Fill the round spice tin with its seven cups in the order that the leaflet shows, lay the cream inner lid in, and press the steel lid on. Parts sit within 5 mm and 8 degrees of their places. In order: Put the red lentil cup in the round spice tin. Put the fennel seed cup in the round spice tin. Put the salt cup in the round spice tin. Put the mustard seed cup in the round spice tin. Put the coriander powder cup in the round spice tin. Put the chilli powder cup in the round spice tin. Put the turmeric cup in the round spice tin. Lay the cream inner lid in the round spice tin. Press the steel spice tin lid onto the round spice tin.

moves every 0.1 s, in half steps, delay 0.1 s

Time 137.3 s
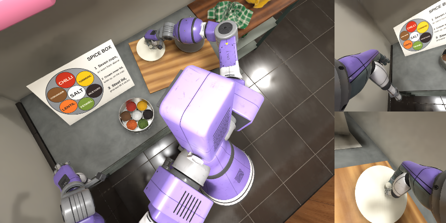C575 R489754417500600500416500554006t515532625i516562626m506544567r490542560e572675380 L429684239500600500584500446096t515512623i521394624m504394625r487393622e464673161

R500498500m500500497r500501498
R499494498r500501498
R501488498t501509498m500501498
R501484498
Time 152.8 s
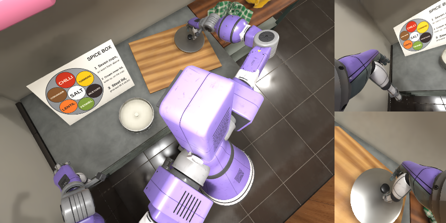C575 R549748436500600500447500585031t515515625i515579625m507543574r490540566e610670366 L429684239500600500584500446096t515512623i521394624m504394625r487393622e464673161

R500512500
R500512500
R500512500
R500512500
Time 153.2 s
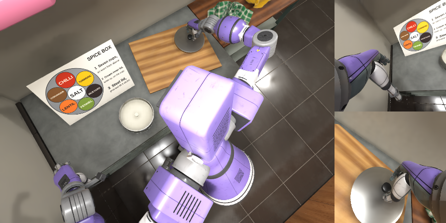C575 R549751436500600500447500585031t515515625i515579625m507543574r490540566e610671367 L429684239500600500584500446096t515512623i521394624m504394625r487393622e464673161

R500512500
R500512500
R498512501
R498512501
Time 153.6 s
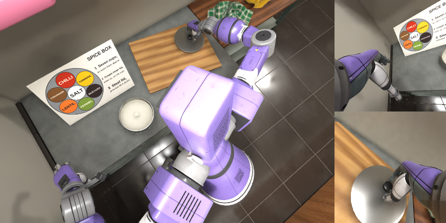C575 R549753436500600500447500585031t515515625i515579625m507543574r490540566e609671368 L429684239500600500584500446096t515512623i521394624m504394625r487393622e464673161

R500510500
R500508500
R500508500
hold
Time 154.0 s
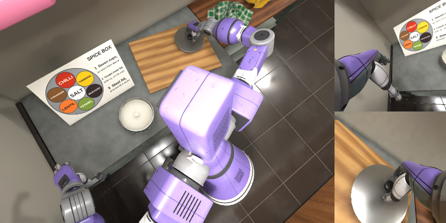C575 R549755436500600500447500585031t515515625i515579625m507543574r490540566e607671368 L429684239500600500584500446096t515512623i521394624m504394625r487393622e464673161

hold
hold
R500498500t500506500i500495500
hold
Ri500495500
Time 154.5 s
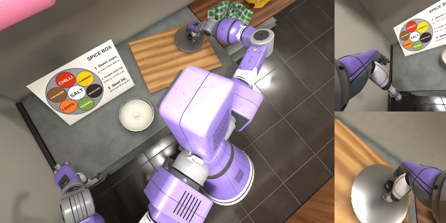C575 R549755436500600500447500585027t515518625i515576625m507543574r490540566e607671368 L429684239500600500584500446096t515512623i521394624m504394625r487393622e464673161

Rt500505500i500495500
Rt500505500i500495500
Ri500495500
Rt500505500i500495500
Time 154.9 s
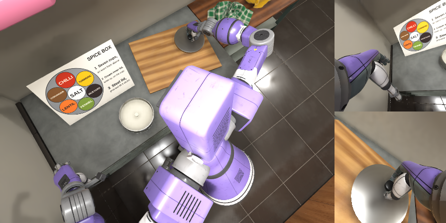C575 R549755436500600500447500585017t515524625i515570626m507543574r490540566e607671368 L429684239500600500584500446096t515512623i521394624m504394625r487393622e464673161

Rt500505500i500495500
Rt500501500i500494500
Rt500503499i500497499
Rt501509498i501492498m500500499r500500499
Rt501515496i502488496m500500497r500500497
Rt501516496i502486496
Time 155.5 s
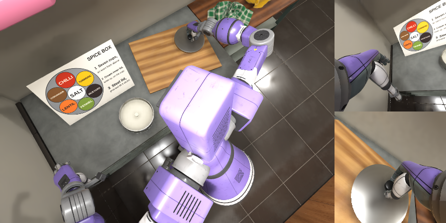C575 R549755436500600500447500585014t515526625i515566625m507543574r490540565e607671368 L429684239500600500584500446096t515512623i521394624m504394625r487393622e464673161

Rt501516496i502486496m500500497r500500497
Rt501515496m500500497r500500497
Rm500500497
R500498500m500500497r500500497
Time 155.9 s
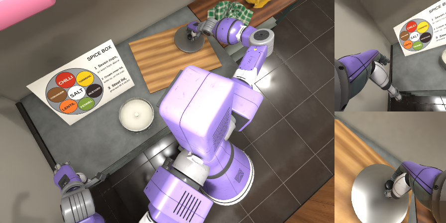C575 R549756436500600500447500585012t515528624i515565625m507543570r490540562e607671368 L429684239500600500584500446096t515512623i521394624m504394625r487393622e464673161

R500496500
R500492500m500500497r500501497
R500488500
R500486500i502486496m500500497r500501498
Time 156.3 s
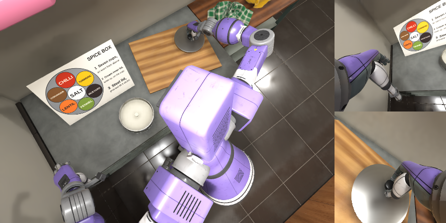C575 R549755436500600500447500585012t515528624i515565625m507543567r490540559e608671368 L429684239500600500584500446096t515512623i521394624m504394625r487393622e464673161

R500484500
R500484500m500501498r500501499
R499488498
hold
